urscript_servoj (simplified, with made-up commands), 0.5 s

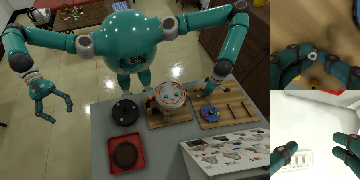R joints 103 131 -59 129 119 -36 -89, 479 -323 322, 75 39 -54, -46 89 0, 50, tips 0 -34 146, 12 33 147, -12 33 147. L joints 96 105 -82 123 -85 71 -14, 401 380 29, -1 0 -100, 58 -82 -1, 4, tips 0 10 145, 12 -11 146, -12 -10 147. Torso joints 375. Base. Camera 745 -34 784, -54 1 -84, 19 97 -11
right: servoj([1.7948, 2.2912, -1.0359, 2.2592, 2.0825, -0.6266, -1.5566])
right: rq_move(154)
right: set_thumb([0.000, -0.034, 0.146])
right: set_index([0.012, 0.033, 0.147])
right: set_middle([-0.012, 0.033, 0.147])
left: servoj([1.6782, 1.8324, -1.4297, 2.1507, -1.4863, 1.2314, -0.2449])
left: rq_move(248)
left: set_thumb([0.000, 0.010, 0.145])
left: set_index([0.012, -0.011, 0.146])
left: set_middle([-0.012, -0.010, 0.147])
set_torso([0.375])
set_base([0.000, 0.000, 0.0000])

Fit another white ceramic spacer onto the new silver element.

right: rq_move(155)
left: servoj([1.7035, 1.8530, -1.3975, 2.1548, -1.4481, 1.2783, -0.2567])
left: rq_move(254)
left: set_thumb([0.000, 0.006, 0.144])
left: set_index([0.012, -0.009, 0.146])
left: set_middle([-0.012, -0.007, 0.146])
